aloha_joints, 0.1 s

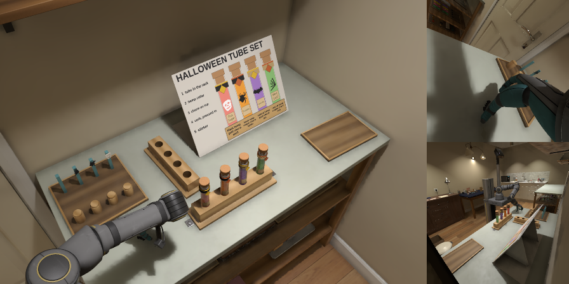R joints -26 77 -74 113 -64 -94 53, 454 -125 22, 4 3 -100, 79 61 5, 34, tips 16 7 103, 13 71 95, 5 37 62. Torso joints 592. Base. Camera -73 -12 960, 55 -39 -74, -58 -82 0
[-0.449, 1.337, -1.291, 1.964, -1.109, -1.632, 0.932, 0.42, 0.016, 0.007, 0.103, 0.013, 0.071, 0.095, 0.005, 0.037, 0.062, 0.592, 0.000, 0.000, 0.000]

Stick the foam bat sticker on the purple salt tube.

[-0.441, 1.349, -1.270, 1.956, -1.094, -1.621, 0.923, 0.43, 0.013, 0.005, 0.095, 0.013, 0.068, 0.091, 0.005, 0.037, 0.062, 0.592, 0.000, 0.000, 0.000]
